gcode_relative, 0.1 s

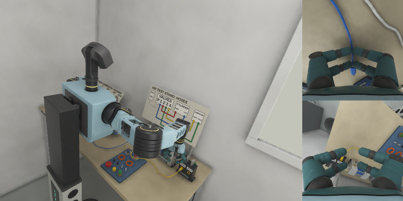R 270 -449 220, 0 0 -100, -50 87 0, 22, tips 19 -19 109, 19 19 109, -19 19 109, -19 -19 109. L 340 175 6, 0 0 -100, 76 65 0, 0, tips 19 7 110, 19 -9 110, -19 -7 110, -19 8 110. Base. Camera -400 -767 856, 72 57 -39, 66 -73 15

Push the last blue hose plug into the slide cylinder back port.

T1 G91 G1 X0.0 Y0.0 Z0.0 A0.0 B0.0 C0.0 S22.2
T2 G91 G1 X0.0 Y0.0 Z4.0
